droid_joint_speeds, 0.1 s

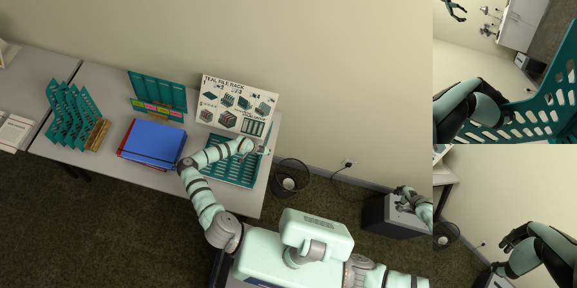R joints 38 125 -39 123 111 -45 41, 394 -420 384, 0 0 -100, 100 0 0, 27, tips 12 20 105, 18 59 105, 3 59 105. L joints 56 56 -65 94 -94 34 111, 535 132 180, 43 -12 -89, -4 99 -15, 0, tips 12 -32 104, 16 -42 105, 3 -44 105. Torso joints 303. Base. Camera -137 260 1523, 43 8 -90, 28 -96 5

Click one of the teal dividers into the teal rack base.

[0.00, 0.01, 0.00, 0.00, 0.00, 0.01, 0.00, 0.67, 0.000, 0.000, 0.000, 0.000, 0.000, 0.000, 0.000, 0.000, 0.000, -0.09, -0.01, 0.00, 0.04, -0.17, -0.23, 0.05, 1.00, 0.000, 0.000, 0.000, 0.000, 0.000, 0.000, 0.000, 0.000, 0.000, 0.000, 0.000, 0.000, 0.00]
